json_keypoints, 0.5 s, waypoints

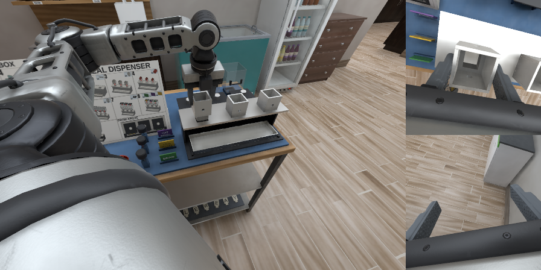R 413 -356 462, 77 -36 -53, -18 -92 36, 110. L 407 376 223, 11 18 -98, 87 -50 0, 57. Base. Head 45 46. Camera 97 57 512, 49 49 -72, 71 -71 0
{"right": {"points": [321.2, -312.7, 525.4, 424.9, -296.2, 438.3, 401.6, -415.3, 485.0]}, "left": {"points": [394.4, 354.0, 340.4, 440.9, 356.2, 223.2, 373.9, 395.0, 223.0]}, "base": [0.0, 0.0, 0.000], "head": [0.785, 0.802]}

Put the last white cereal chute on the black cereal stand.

{"left": {"points": [394.4, 354.1, 330.4, 436.6, 358.7, 213.3, 378.3, 392.5, 212.9]}}
